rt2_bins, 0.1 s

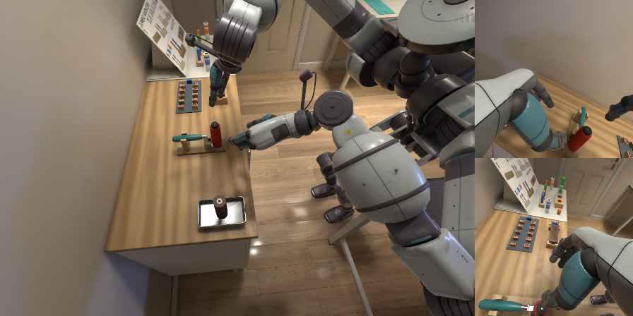R 764 -156 1085, 34 4 -94, -43 -88 -19, 60, tips 21 18 153, 34 98 154, 9 98 154. L 728 23 1077, 35 -68 -65, -89 -46 0, 36, tips 21 -19 153, 21 -97 155, 9 -54 93. Base. Camera 856 422 1556, -15 -55 -82, -96 29 -2

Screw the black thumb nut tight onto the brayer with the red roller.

0 125 121 132 126 118 135 125 128 128 128 128 128 128 128 128 128 128 128 128 128 128 128 177 128 128 128 128 128 128 128 128 128 128 128 128
